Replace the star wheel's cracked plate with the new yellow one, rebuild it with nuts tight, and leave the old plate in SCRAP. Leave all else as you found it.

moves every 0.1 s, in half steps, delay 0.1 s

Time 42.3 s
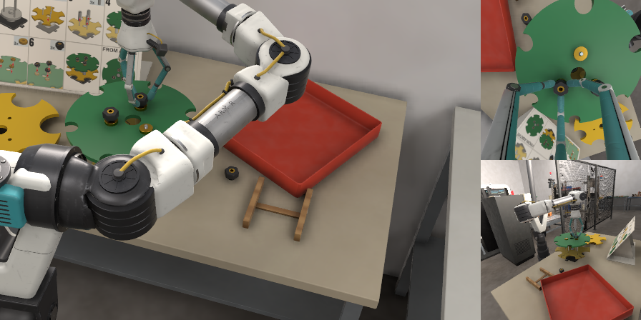C543 R456738547500600500404501474029t500479699i517510699m482510699e527678495

Rt500519495i478487492m523487492
Rt500530488i464479482m537479482
Rt500532487i461477480m540477479
Rt500524491i470483486m531482486
Rt500520493i474485489m527484488
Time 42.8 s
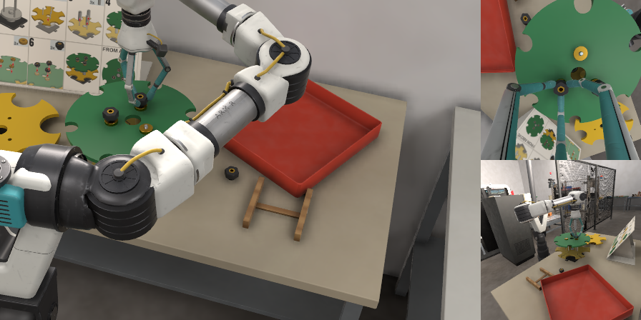C543 R456739547500600500403500475025t500482698i516510699m483510699e527678495

R497498498500492500500
R497498498500452500500t500523492i470482487m531481486
R497498498500406500500t500521493i473484489m528484488
R497498498500372500500t500524491i469482486m532482485
R497498498500356500500t500527490i466480484m536480483
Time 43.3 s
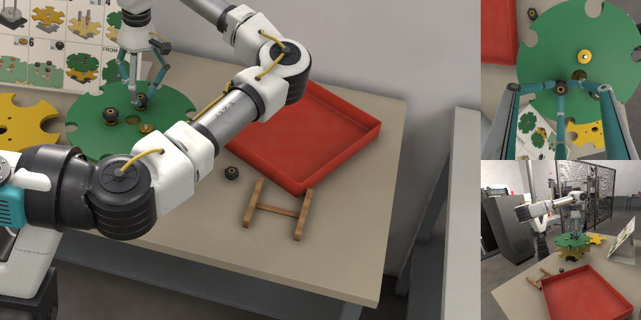C543 R456739547500600500415500447025t500481698i516510699m483509699e527680496

R497498498500350500500t500530488i463478481m539478480
R497498498500348500500e503508499
R497498498501348498500m539479480
R498496496501348498500
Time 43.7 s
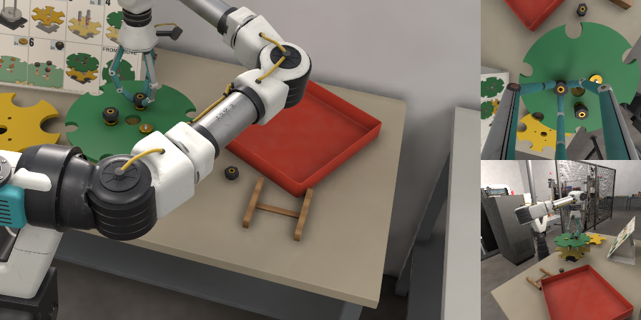C543 R456739547500600500471500404025t500482698i515510698m483509699e527681496

R496496495500348500500
R498496496500346500500
R498496496500346500500
R498498496500346500500
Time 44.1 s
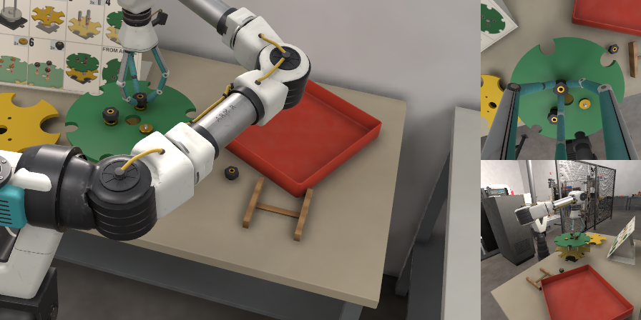C543 R456738547500600500553500415025t500482698i516510699m483510699e527682496

R498498496500348500500e504508498
R498496496500348500500
R498496496500348500500
R498496496500346500500
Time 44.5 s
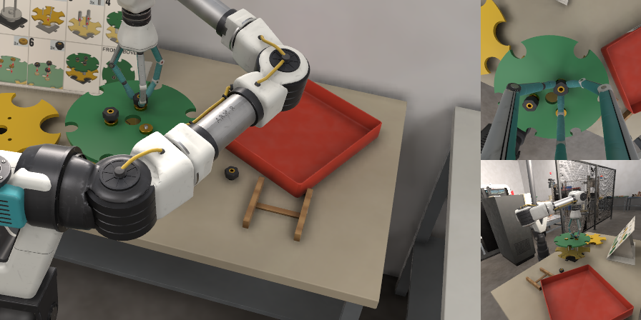C543 R456738547500600500599500484025t500482698i516510699m483510699e526683497

R499496497500346500500
R499496497500346500500t500526490i466480483m535480483e504506498
R499498497500348500500t500520493i473484488m528484488
R499498497500348500500t500522492i471483487m530483486
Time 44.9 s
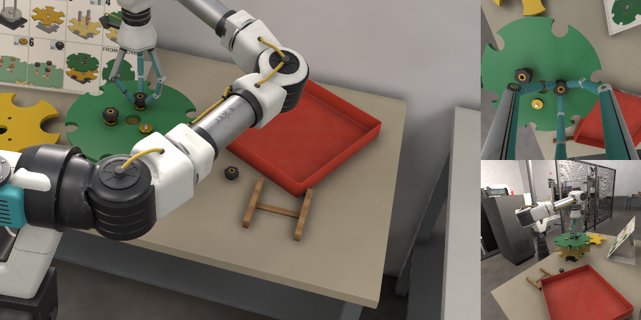C543 R456738547500600500577500564025t500482698i516510699m483510699e526685497

R499498497500348500500t500521493i473484488m529484488
R499498497500348500500
R499496497500346500500i472483488
R498496499500354500500t500516495i479487492m522488492e500504500
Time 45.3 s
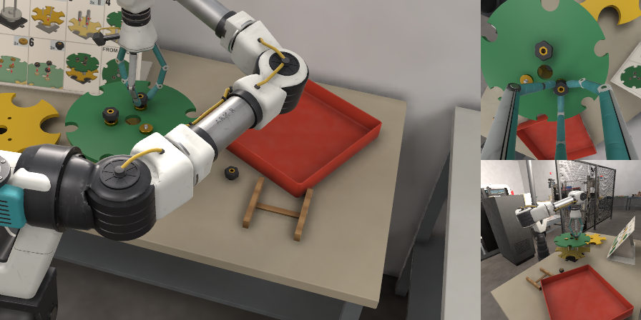C543 R456738547500600500504500600025t500482698i516510699m483510699e526686497

R498498499500386500500t500505499i493496498m508496498
R498498499500426500500t500499500i501500500m499500500
R498498499500462500500t500499500i501501500
Rt500498500i501500500m499501500
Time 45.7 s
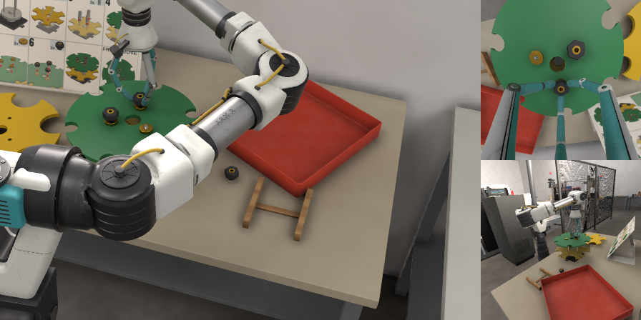C543 R456738547500600500440500580028t500481699i517511699m482510699e526686497

Rt500498500i501500500m499501500
Rt500494500i505502500m495503500
Rt500494500i507503500m495503500
Ri505502500
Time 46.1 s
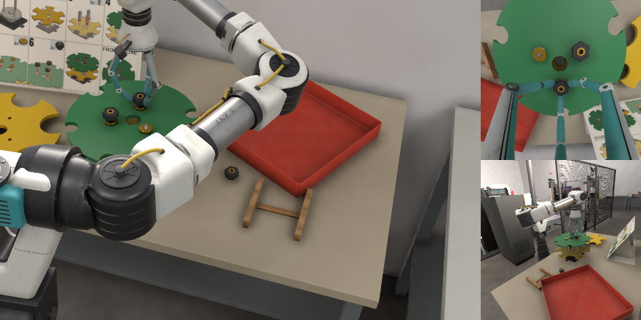C543 R456738547500600500435500576034t500477699i520512699m480512699e526686497

hold
R497498498500526500500t500499501
R497498498500574500500
R497498498501618498500
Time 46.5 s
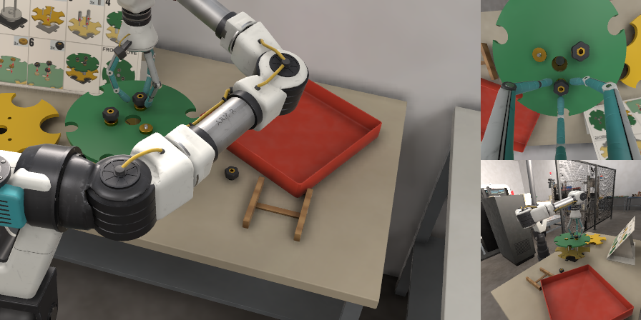C543 R456738547500600500437500578043t500472699i525514699m476514699e526686497

R497498498499644497500e501490498
R497496498500654500500
R497496498500660500500
R499498497500662500500
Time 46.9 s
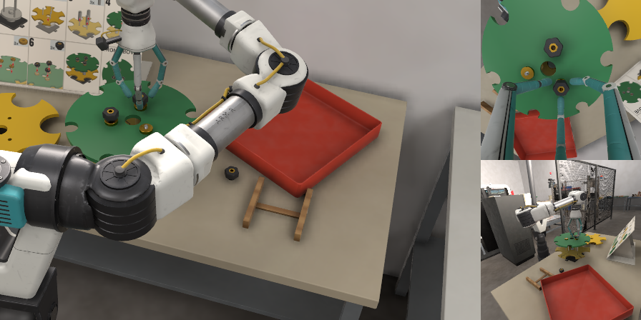C543 R456738547500600499502501600044t500472700i525514699m476514699e526685497

R498498499500662500500
R498498499500660500500
R497498498500660500500
R497498498500660500500e506494494
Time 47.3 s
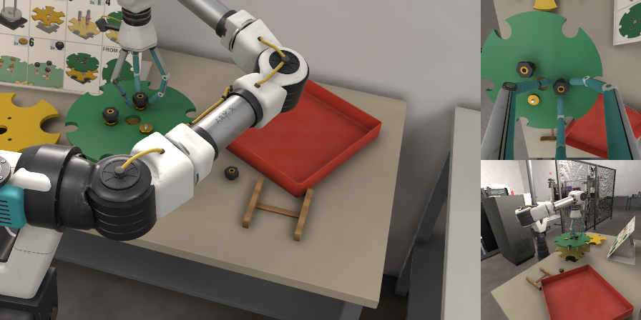C543 R456738547500600499580501560044t500472700i525514699m476514699e526684497

R497498498498662499500
R497496498498662499500
R497498498500662500500
R497498498501660498500
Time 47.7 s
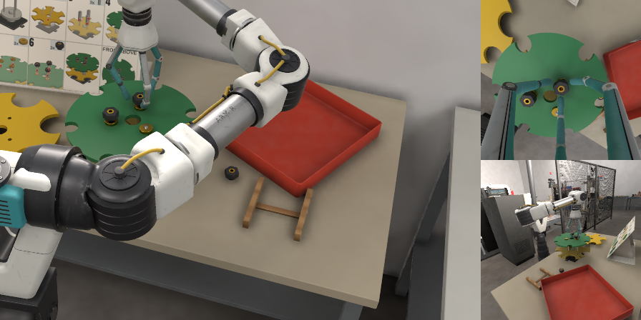C543 R456738547499600499594500465044t500472700i525514699m476514699e526683496

R499498497501660498500e507488492
R498496499500662500500
R498496499500662500500
R497498498500662500500
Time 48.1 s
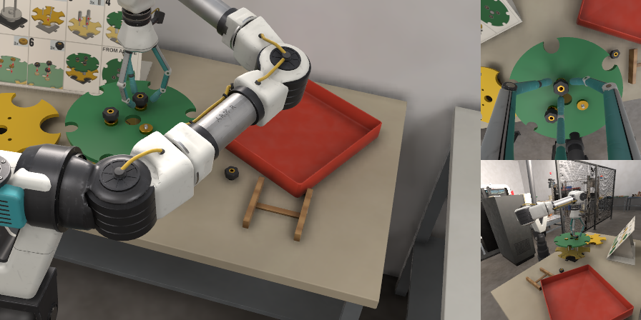C543 R456738547499600500542500409044t500472700i525514699m476514699e527682496

R497498498498660499500
R497498498498660499500
R497498498498662499500e503486495
R497498498500662500500t500506500i495497500m505497500
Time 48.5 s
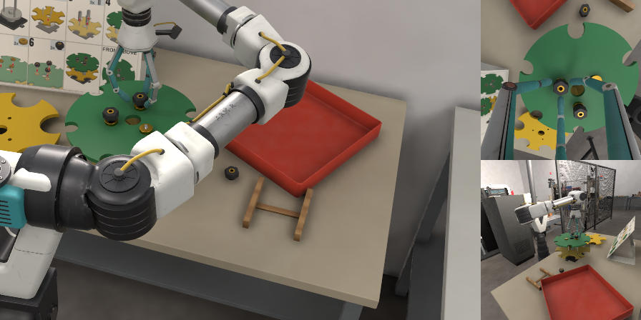C543 R456738547499600500455500411044t500472700i525514699m476514699e527680496

R497498498500662500500t500511500i491495500m509495500
R497498498500640500500t500505499i494497499m506497499
R497498498500600500500t500510496i488493496m512493496
R497498498500534500500t500516494i481489492m519488492
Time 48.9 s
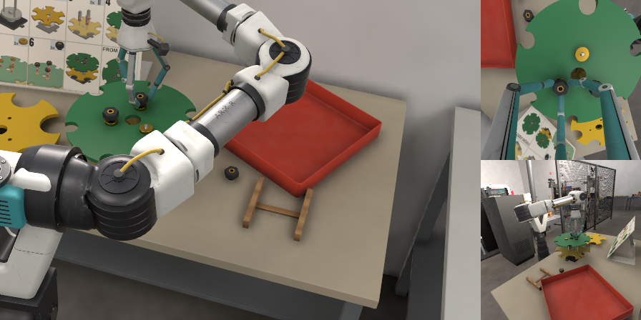C543 R456738547500600500403500478030t500478700i518510699m482511700e527678495

R498496496500456500500t500517494i480489492m519487492
R498496496500394500500
R497496498500358500500i482489493
R497496498500344500500m520489492
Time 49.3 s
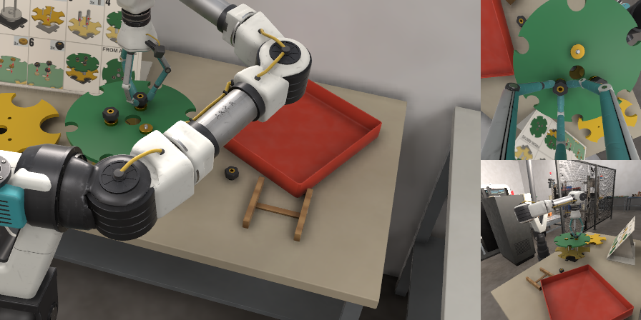C543 R456739547500600500404500473026t500480698i516510698m483509698e527679495

R497496498500340500500e503510499
R497496498500340500500
R497496498502340501500
R497496498502340501500
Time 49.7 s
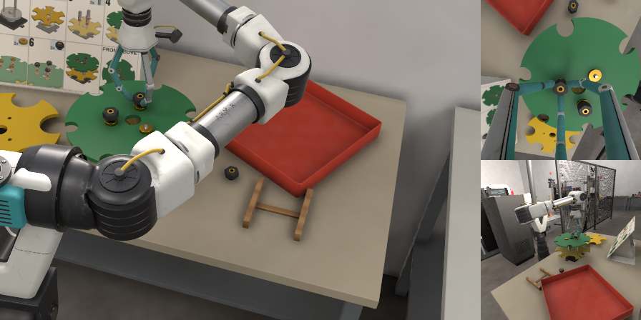C543 R456738547499600499459499409026t500480698i516510698m484510698e527680496

R497494498502338501500
R496494500502338501500t500515495m519487492
R496496500502338501500e499506502
R495496497502338501500
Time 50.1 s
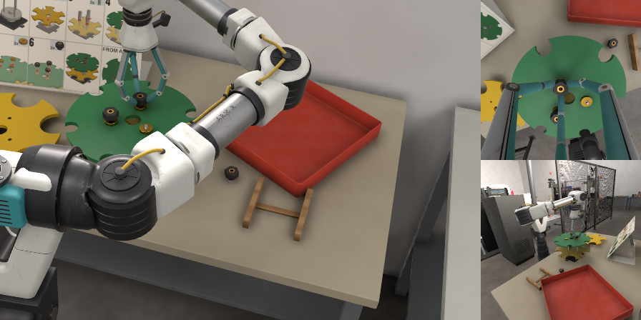C543 R456738547499600499545500411026t500480698i516510698m484510698e527682496

R495494497502338501500
R495494497502338501500
R495494497500338500500i482487493
R495496497500340500500
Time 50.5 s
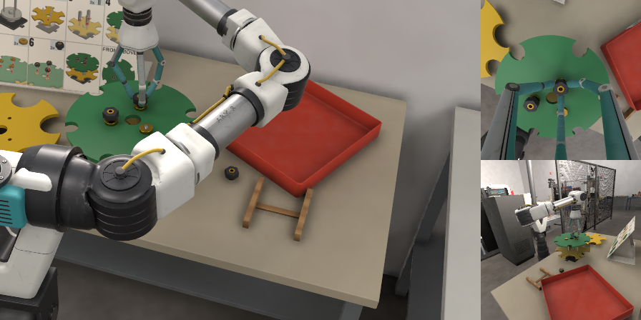C543 R456738547499600499598500480026t500480698i516510698m484510698e526683497

R495496497500340500500e500502500
R495496497502338501500
R495494497502338501500
R495494497500338500500
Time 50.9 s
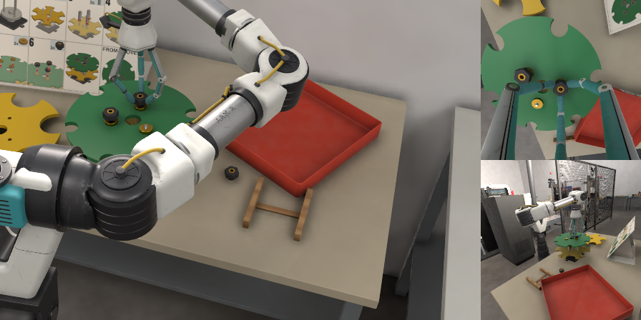C543 R456738547500600499577500564026t500480698i516510698m483510698e526684497

R495496497500338500500
R496496495500338500500
R498496496500338500500
R498494496500360500500t500507498i492493497m510493496
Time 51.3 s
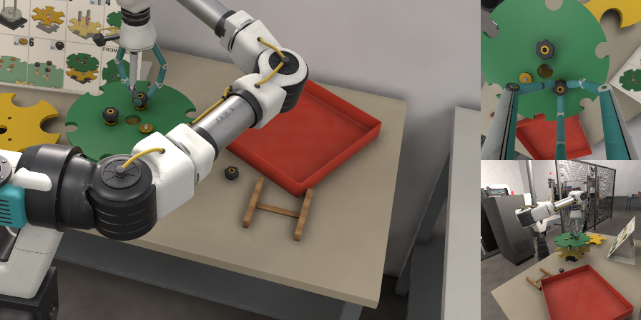C543 R456738547500600500487500599026t500480698i515510698m483509698e526686497

R498494496500400500500t500499500i500499500m500500501
R498496496500440500500i501500500m499501500
Rt500499500i502501500m499501500
Rt500499500i502501500m500501499
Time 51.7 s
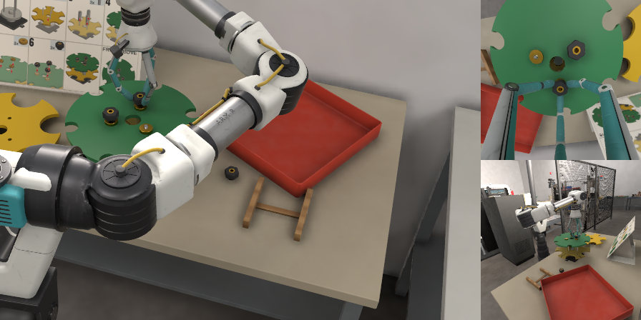C543 R455738547500600500439500579029t500478698i516511699m481510699e526686497

Rt500498500i502501500m499502500
Rt500497500i503501500m498502500
Rt500498500m498502500
R498498499500506500500t500498500i504502500m497502500
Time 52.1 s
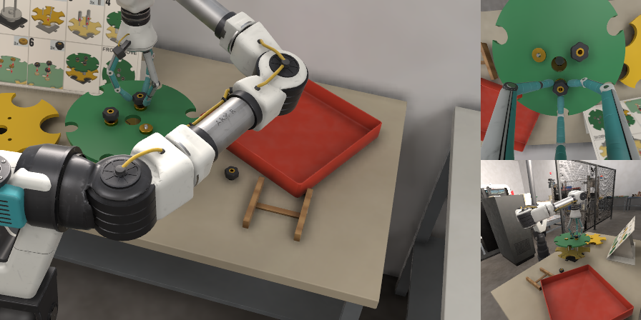C543 R455738547500600500435500576036t500475698i520512699m478512699e526686497

R498498499498546499500t500498501e505494496
R498498499498592499500t500497501i503501501
R497496498500626500500
R497496498500642500500
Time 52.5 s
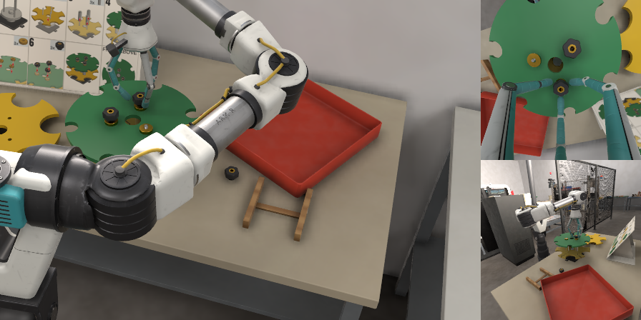C543 R456738547500600499460501592042t500473699i524514699m476513699e526686497

R497496498500648500500
R498498499500650500500
R498498499501652498500
R498498499501652498500e506492494
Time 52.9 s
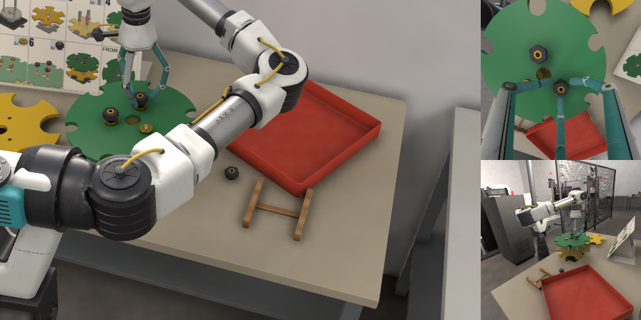C543 R455738547500600499539501592043t500472699i524514700m476513699e526685497

R497498498500652500500m499501500
R497498498500652500500
R498498496500652500500
R498496499500650500500
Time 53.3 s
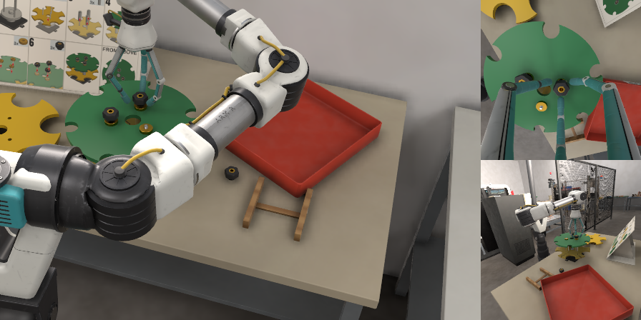C543 R455738547500600499595500532043t500472699i524514700m475514699e526684497

R497496498500650500500
R497498498500650500500e502490497
R497498498498652499500
R498498499498652499500
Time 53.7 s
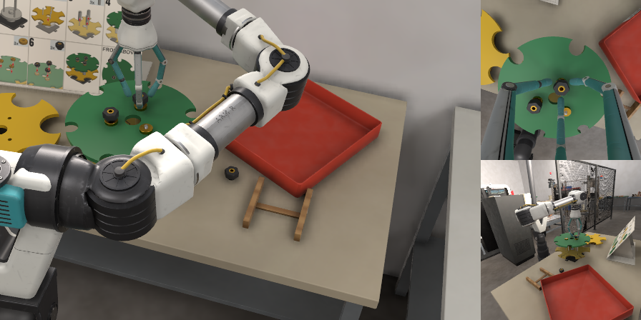C543 R455738547499600500587500451044t500472699i524514700m475514699e526683497

R499498497500652500500
R499498497500652500500
R498498496500652500500
R497496498500652500500e503486495
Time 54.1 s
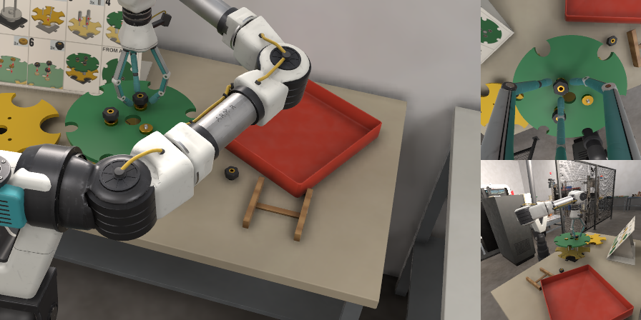C543 R456738547499600500521500402044t500472699i524514700m475514699e527682496

R497498498498650499500
R497496498498650499500
R497498498498650499500
R498498499501652498500t500502500i498499500m501499500
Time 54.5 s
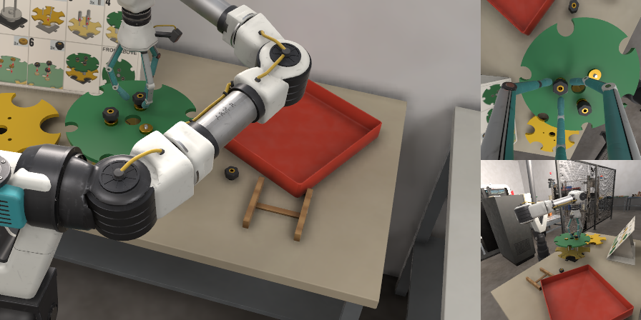C543 R455738547499600500441499419044t500472699i524514700m475514699e527680496

R498498499501652498500t500508500i493496500m506496500
R498498499500646500500t500510500i496497500m509495500
R497498498500614500500t500505500i496497500
R497498498500568500500t500498500i496498500
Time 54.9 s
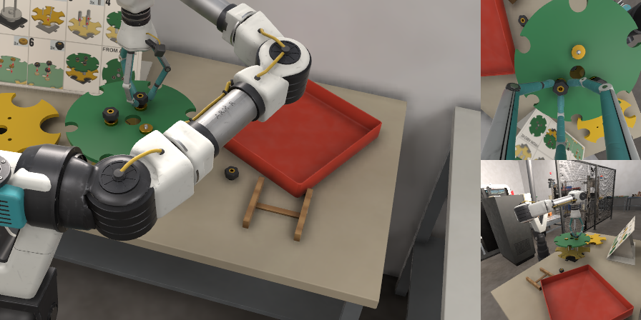C543 R456738547500600500401500489030t500479700i519511700m482511699e527678495

R497498498500492500500t500505499i494497499m504497499
R497496498500422500500t500514496i487493495m512491495e504504498
R498498499500372500500t500520493i478488490m522487491
R497496498500350500500t500514496i485490494m517491494
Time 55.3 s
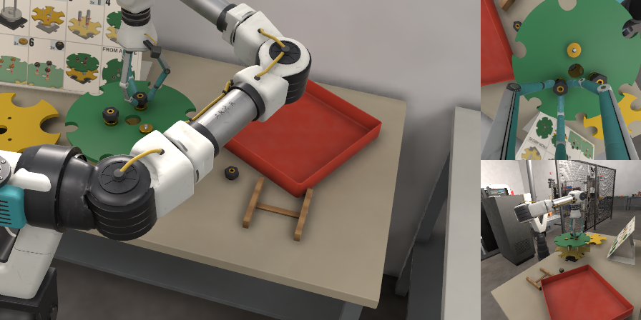C543 R456738547500600500402500482027t500480699i516510699m483510699e527678495

R497496498500342500500t500513496m517492494
R497496498500340500500t500515496i483488493m519490493
R497496498500340500500t500517495i481487492m522489492e503510499
R497496498500340500500t500519493i478485490m524488490
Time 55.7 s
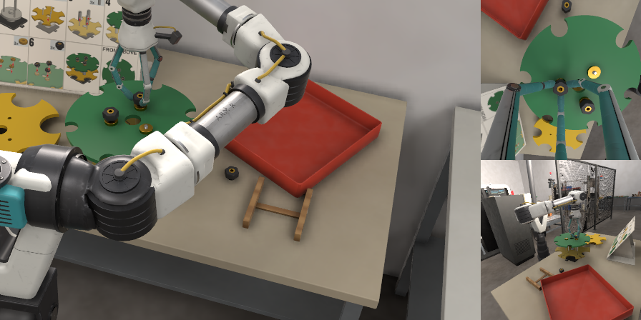C543 R456738547500600500450500413026t500480699i516510699m483510699e527680496

R497496498502338501500t500516495i482488492m520490492
R497496498502338501500t500513496i485490494m516492494
R495496497502338501500t500514496i482488493m518490493
R495496497500338500500t500516495i479487492m521489492
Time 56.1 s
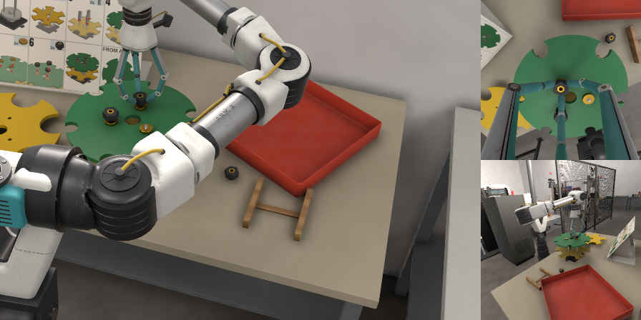C543 R456738547499600500536500407026t500481699i517510699m484511699e527682496

R495496497500338500500t500514496i481488493m518490493e499508502
R497496498500338500500t500516495i479487491m521489492
R497496498502340501500t500518494i476485490m523487491
R497496498502340501500
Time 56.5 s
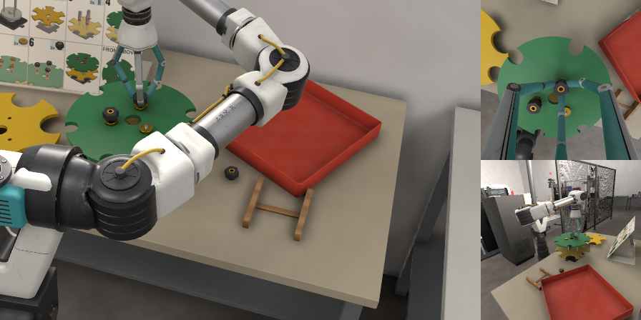C543 R456738547500600499598500481026t500481699i517510699m484511699e526683497

R497496498500340500500t500515495i480487492m520489492
R497496498500338500500t500512497i484489494m516491494e504504498
R497496498500338500500
R497496498500338500500t500513496i483489493m518490493
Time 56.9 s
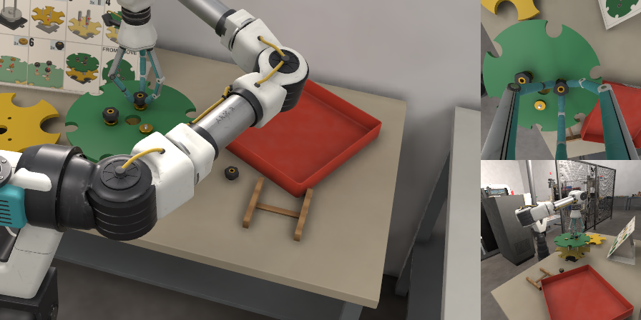C543 R456738547500600499583500556026t500481699i516510699m484511699e526684497

R497496498500338500500
R497496498500338500500
R497496498500340500500m518491493
R497496498500346500500t500511497i486491495m515493495
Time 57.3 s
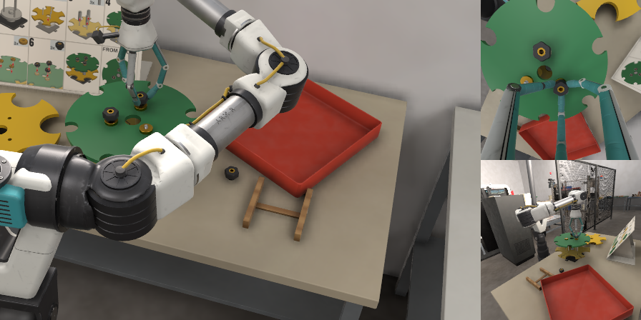C543 R456738547500600500508500600026t500481699i516510699m484511699e526685497

R497496498500378500500t500504499i495497499m505497499
R497496498500418500500t500499500i501500500m499500500
R497496498500456500500t500499500i501501500m499501500
Rt500499500i502501500m499502500
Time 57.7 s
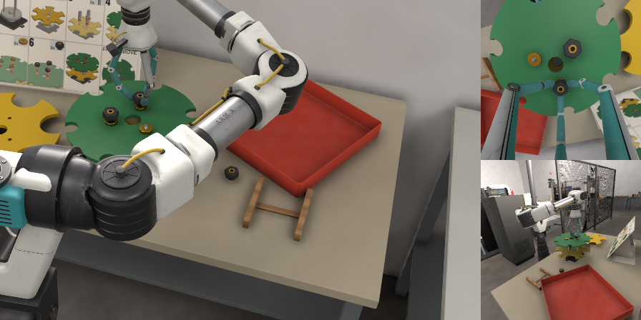C543 R455738547500600500445500584030t500479699i517511699m481511699e525686498

Rt500498500i502501500m499502500
Rt500495500i506503500m496503500
Rt500494500m495502500
Ri504502500
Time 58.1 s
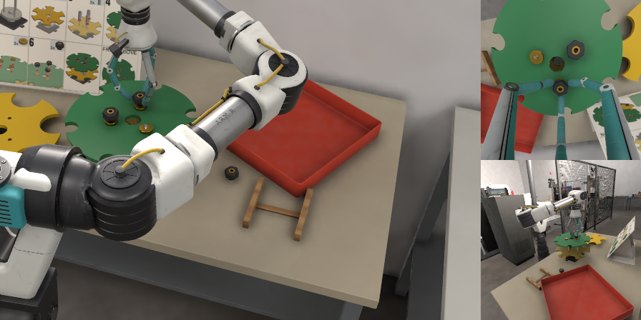C543 R455738547500600500442500582038t500475699i521513699m478514699e525686498

R499498497500506500500i502500500
R498498499500546500500e506492494
R497498498500594500500i501500500
R497498498500632500500
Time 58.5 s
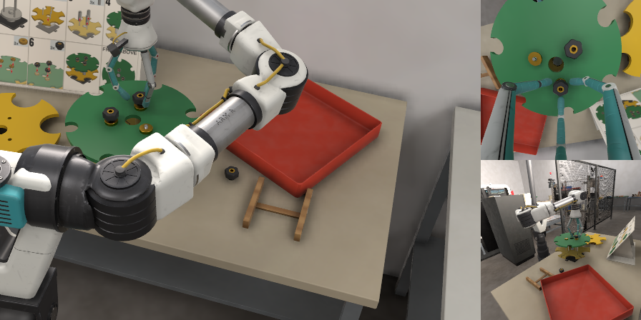C543 R456738547500600500453500588044t500472699i524514699m476514699e526686497

R497498498500650500500
R498498499500658500500
R498498499500660500500
R498498499500662500500
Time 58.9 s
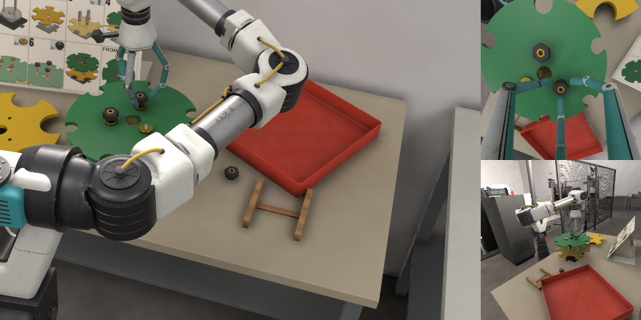C543 R455738547500600499533501595044t500472699i525514699m476514699e526685497

R498498499498662499500e506492494
R499498497498662499500
R498496496500662500500
R498496496501662498500
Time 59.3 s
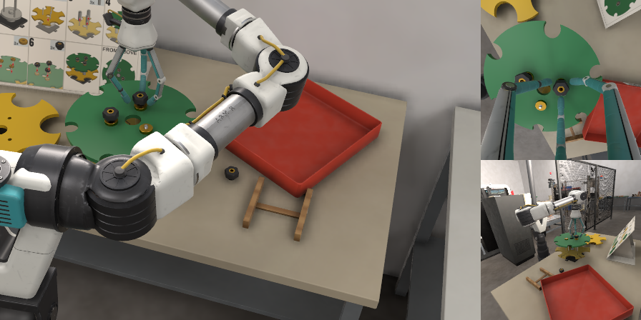C543 R456738547500600499594501533044t500472699i525514699m476514699e526684497

R497498498501662498500
R497498498500660500500
R497498498500660500500
R497498498500662500500e507490492
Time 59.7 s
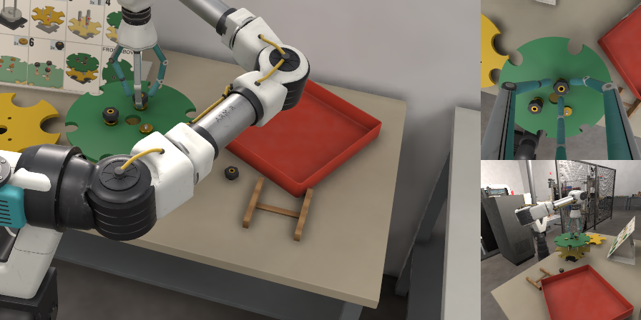C543 R455738547499600500578500438044t500472699i525514699m476514699e526683496

R498498499500662500500
R498496499498662499500
R498498499498662499500
R497496498500662500500
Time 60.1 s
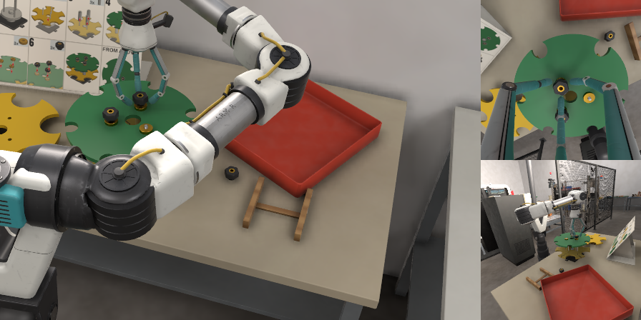C543 R456738547499600500500500400044t500472699i525514699m476514699e527681496

R497498498500662500500
R497498498500660500500e503486495
R497498498498660499500t500502500i498499500m502499500
R497498498498662499500t500508500i493496500m507496500
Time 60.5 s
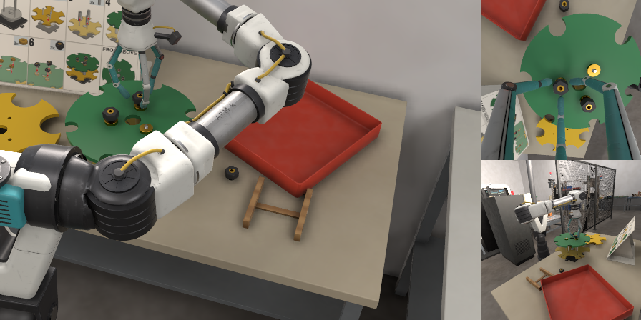C543 R455738547499600500422500438043t500472699i524514699m476514699e527679495

R497496498498658499500t500501500i498499500m502499500
R498498499500628500500t500507498i491495497m509495497
R498498499500584500500t500515496i483490494m517490494
R498498499500506500500t500521494i476486491m524486491
